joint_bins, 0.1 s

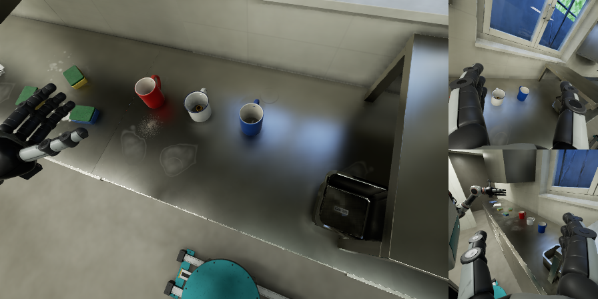R joints 0 30 59 138 -59 89 -114, 289 -307 417, 54 84 -7, 84 -54 5, 126, tips 0 -75 145, 23 74 147, 0 74 147, -23 74 147. L joints -12 55 36 136 -102 42 -75, 484 326 405, 89 -44 -7, -41 -87 27, 126, tips 0 76 145, 23 -74 147, 0 -74 147, -23 -74 147. Torso joints 805. Camera 413 -40 712, 29 22 -93, 34 -93 -11

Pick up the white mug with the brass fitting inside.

128 128 128 128 128 128 128 255 128 128 128 128 128 128 128 128 128 128 128 128 128 128 128 128 128 128 128 255 128 128 128 128 128 128 128 128 128 128 128 128 128
